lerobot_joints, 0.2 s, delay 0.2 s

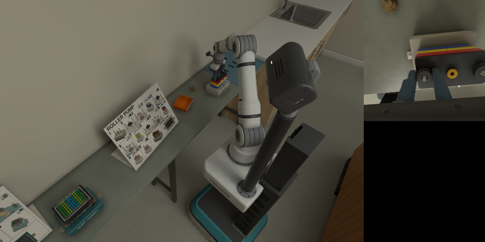R joints 34 35 91 0 53 139, 542 -328 1017, 0 0 -100, 13 -99 0, 26. Torso joints 556. Base. Camera -185 663 1947, 48 -44 -75, -68 -73 0
{"j1.pos": 34.2, "j2.pos": 35.4, "j3.pos": 91.1, "j4.pos": -0.2, "j5.pos": 53.3, "j6.pos": 138.7, "grip.pos": 24, "t1.pos": 556.0, "forward.pos": 0.0, "left.pos": 0.0, "turn_left.pos": 0.0}

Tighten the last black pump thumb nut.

{"j1.pos": 34.2, "j2.pos": 35.0, "j3.pos": 90.9, "j4.pos": -0.2, "j5.pos": 53.9, "j6.pos": 139.1, "grip.pos": 36, "t1.pos": 556.1, "forward.pos": 0.1, "left.pos": 0.0, "turn_left.pos": 0.0}
